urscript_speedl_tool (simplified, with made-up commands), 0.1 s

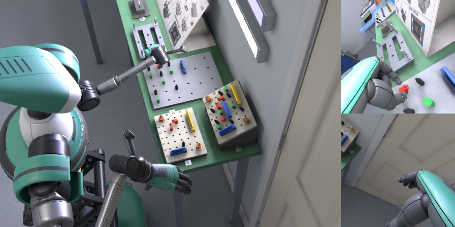R -69 1312 603, 0 100 0, 99 0 14, 96, tips 15 -12 123, 21 106 124, 4 106 125, -13 107 122, -28 104 102. L -121 1617 1314, -1 100 6, 30 6 -95, 7, tips 15 -31 125, 15 -63 125, 6 -43 74, -10 -40 66, -22 -39 59. Base. Camera 1652, -4 84 55, 100 4 0

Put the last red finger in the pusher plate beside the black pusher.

right: speedl(in_tool([0.000, 0.000, 0.000, 0.00, 0.00, 0.00]), a=5)
right: rq_move(0)
right: set_thumb([0.000, 0.000, 0.000])
right: set_index([0.000, 0.000, 0.000])
right: set_middle([0.000, 0.000, 0.000])
right: set_ring([0.000, 0.000, 0.000])
right: set_little([0.000, 0.000, 0.000])
left: speedl(in_tool([-0.003, 0.002, 0.031, 0.00, 0.00, 0.00]), a=5)
left: rq_move(255)
left: set_thumb([0.000, 0.000, 0.000])
left: set_index([0.000, 0.000, 0.000])
left: set_middle([0.000, 0.000, 0.000])
left: set_ring([0.000, 0.000, 0.000])
left: set_little([0.000, 0.000, 0.000])
set_base([0.000, 0.000, 0.00])
